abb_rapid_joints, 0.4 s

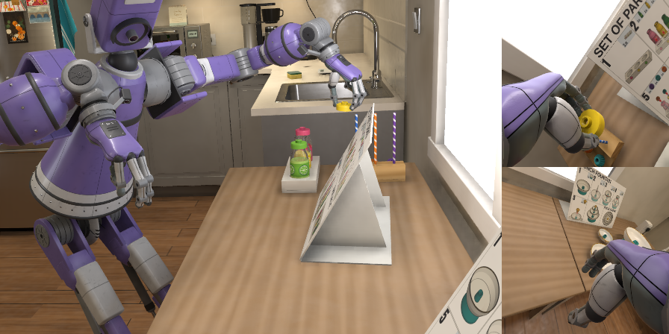R joints 71 80 -23 142 -114 95 -114, 405 -289 227, -1 0 -100, 97 -24 -1, 67, tips 15 6 125, 24 88 126, 7 88 125, -10 40 66. L joints 147 97 -98 102 82 -79 7, 425 513 246, -10 9 -99, -99 -5 9, 38, tips 15 -19 124, 23 -72 125, 5 -71 125, -11 -43 56. Torso joints 397. Base. Camera 1164 -934 548, -58 77 -28, 81 59 -6
T_ROB_R: MoveAbsJ [70.8,79.6,-22.7,141.6,-113.9,94.7,-114.5], vmax, fine, tool0;
T_ROB_R: g_MoveTo 66.6;
T_ROB_R: Set_thumb [15.1,6.2,124.6];
T_ROB_R: Set_index [23.5,87.7,125.6];
T_ROB_R: Set_middle [6.7,87.7,125.3];
T_ROB_R: Set_ring [-9.9,40.3,65.9];
T_ROB_L: MoveAbsJ [147.1,96.7,-98.3,102.5,82.0,-79.2,6.5], vmax, fine, tool0;
T_ROB_L: g_MoveTo 37.5;
T_ROB_L: Set_thumb [15.2,-19.3,124.3];
T_ROB_L: Set_index [23.4,-72.2,125.4];
T_ROB_L: Set_middle [5.1,-71.3,125.1];
T_ROB_L: Set_ring [-10.5,-43.2,55.9];
Set_torso [397.3];
Set_base [0.0,0.0,0.0];

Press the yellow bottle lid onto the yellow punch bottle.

T_ROB_R: MoveAbsJ [70.8,79.6,-22.7,141.6,-113.9,94.7,-114.4], vmax, fine, tool0;
T_ROB_R: g_MoveTo 66.9;
T_ROB_R: Set_thumb [15.2,6.3,124.7];
T_ROB_R: Set_index [23.5,87.6,125.6];
T_ROB_R: Set_ring [-9.9,40.2,66.0];
T_ROB_L: MoveAbsJ [144.9,105.6,-94.9,113.0,78.4,-85.7,15.2], vmax, fine, tool0;
T_ROB_L: g_MoveTo 22.8;
T_ROB_L: Set_thumb [19.7,-57.2,110.4];
T_ROB_L: Set_index [20.8,-50.1,118.5];
T_ROB_L: Set_middle [5.3,-52.5,118.1];
T_ROB_L: Set_ring [-10.5,-43.3,55.9];
Set_base [-0.2,0.2,0.0];
